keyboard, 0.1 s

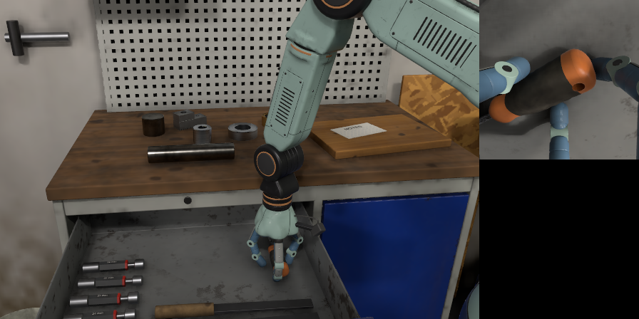R 75 591 788, 0 100 0, -84 0 -54, 51, tips 0 -37 147, 31 18 147, -24 14 146. Camera 607, 0 40 92, 100 0 0

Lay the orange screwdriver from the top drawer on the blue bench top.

> x2 middle 1 -1 0
